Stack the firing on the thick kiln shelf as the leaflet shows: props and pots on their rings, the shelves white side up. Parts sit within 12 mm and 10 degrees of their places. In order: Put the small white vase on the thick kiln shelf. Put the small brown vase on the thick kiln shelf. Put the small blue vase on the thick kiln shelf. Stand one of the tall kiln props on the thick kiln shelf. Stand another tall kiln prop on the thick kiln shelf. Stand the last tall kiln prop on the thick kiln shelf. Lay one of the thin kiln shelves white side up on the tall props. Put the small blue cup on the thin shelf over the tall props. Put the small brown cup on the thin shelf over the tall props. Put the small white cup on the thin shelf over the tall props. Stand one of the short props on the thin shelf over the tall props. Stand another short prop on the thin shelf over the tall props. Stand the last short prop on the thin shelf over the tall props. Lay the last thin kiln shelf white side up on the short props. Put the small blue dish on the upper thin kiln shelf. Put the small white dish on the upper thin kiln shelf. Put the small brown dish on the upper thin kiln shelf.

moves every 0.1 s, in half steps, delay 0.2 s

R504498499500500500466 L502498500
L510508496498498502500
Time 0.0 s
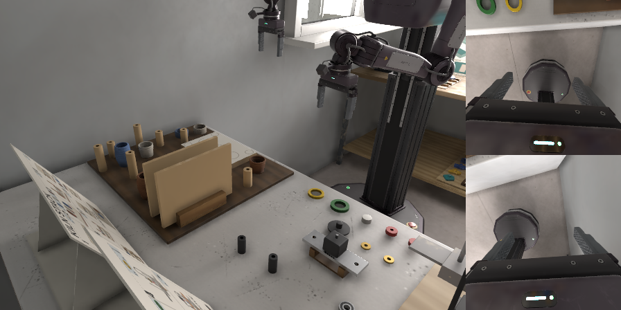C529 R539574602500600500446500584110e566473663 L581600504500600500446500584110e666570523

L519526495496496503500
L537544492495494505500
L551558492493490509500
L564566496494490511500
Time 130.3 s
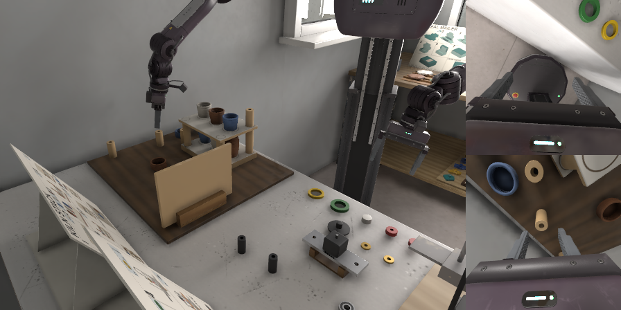C529 R428626543484599497515500401053e493508568 L621631470474596489411480540110e714548508

hold
hold
R502512502
R502528502
R504542501
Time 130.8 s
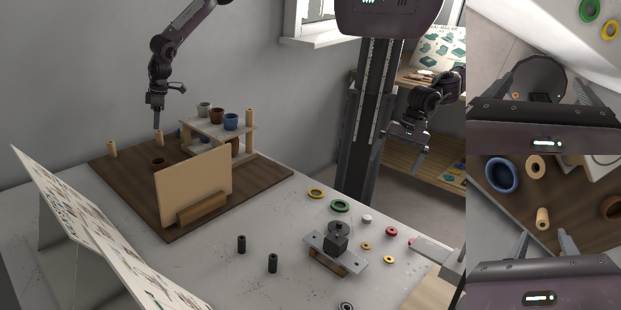C529 R427627543483599498515500401053e493509567 L621631470474596489411480540110e714548508

R504548501
R502544502
R502534502
R502524502
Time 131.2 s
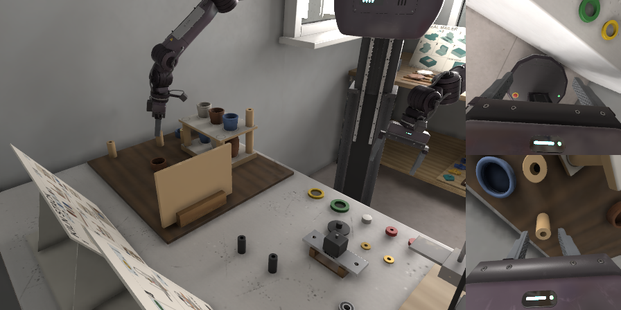C529 R427636543483599498515500401053e493517563 L621631470474596489411480540110e714548508

R504516501
hold
R502500500
R502498500500502500469
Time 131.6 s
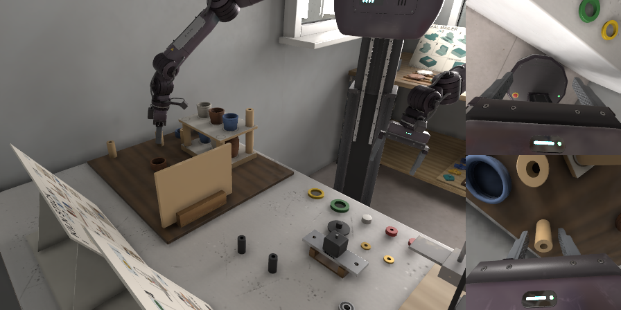C529 R427642544483599498515500401053e494522559 L621631470474596489411480540110e714548508

hold
hold
hold
hold
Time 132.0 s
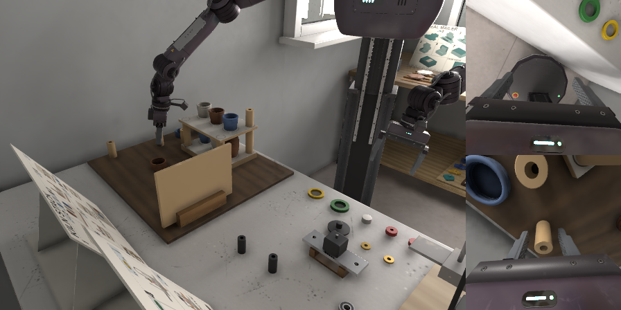C529 R427643544483599498514500401053e494523559 L621631470474596489411480540110e714548508

hold
R502494502
R502478500498500500493
R504462499498500500504
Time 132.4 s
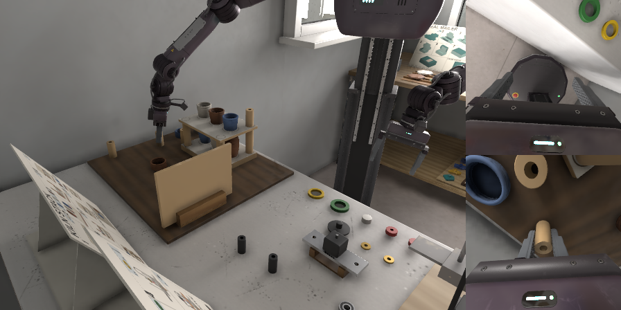C529 R427643543483599498514500401027e494523559 L621631470474596489411480540110e714548508

R504458501
R502464502
R502478500
hold
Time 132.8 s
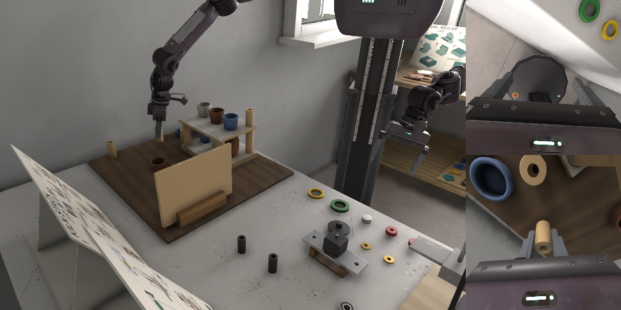C529 R427636544483598497514500401027e494517563 L621631470474596489411480540110e714548508

hold
hold
hold
hold
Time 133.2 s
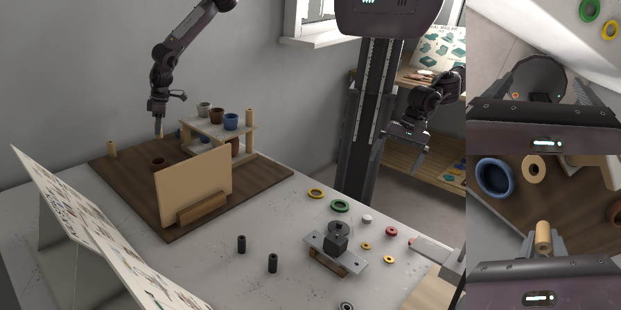C529 R427634543483599497514500401027e493515564 L621631470474596489411480540110e714548508

hold
R510482498500502500500
R519462495500504500500
R529442491500508500500
R539428488500510500500
R545418487500512500500
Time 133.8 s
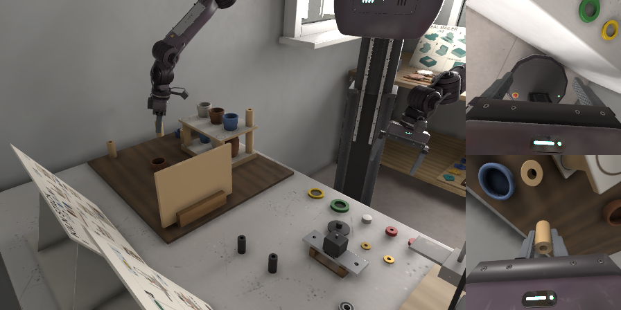C529 R429630543483599498513500401027e493511567 L621631470474596489411480540110e714548508

R546416487500512500500
R546422487500512498500e517444534
R546430487500512498500e519456529
R550448484500514500500e516468522
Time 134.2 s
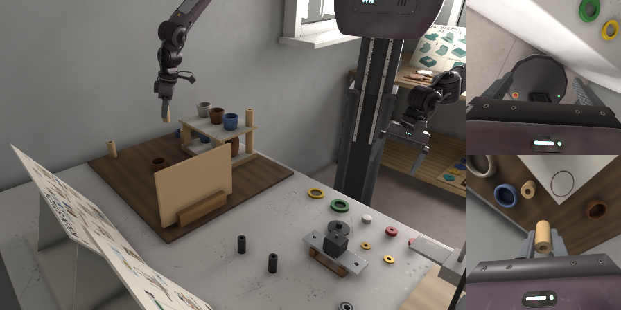C529 R438613540482598499504500400027e495495575 L621631470474596489411480540110e714548508

R556470483500514500500
R554496483500514498500
R548518486500512498500
R533534491500508500500
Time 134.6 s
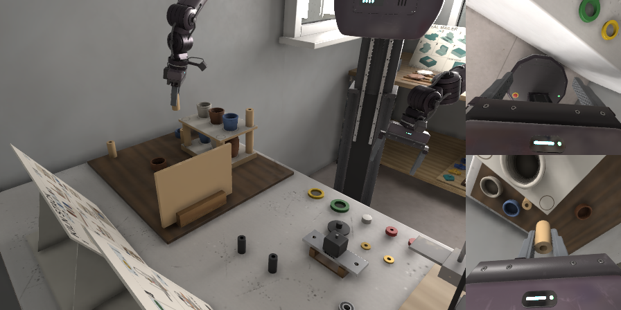C529 R449602536482598501494500400027e499487580 L621631470474596489411480540110e714548508

R515536496
R506528499500502500500
R504516499
R504506501
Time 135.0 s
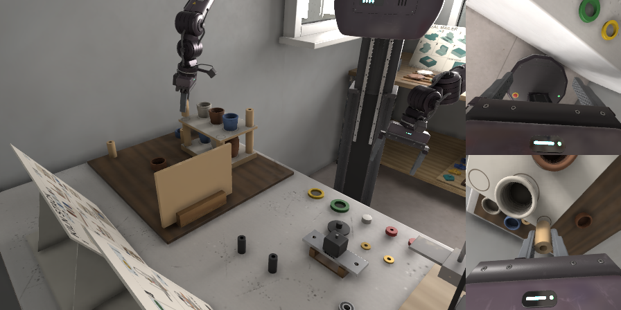C529 R456608534483599502487500401027e498489579 L621631470474596489411480540110e714548508

R504500499500500500515
R502500500500500500512
hold
hold
